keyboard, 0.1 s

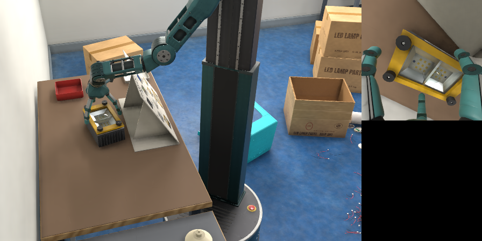R -348 1030 1497, 0 100 0, 46 0 -89, 148, tips 0 -96 146, 73 42 153, -73 42 153. Base. Camera 1117, 0 58 81, 100 0 0

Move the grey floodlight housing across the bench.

> a1 f7
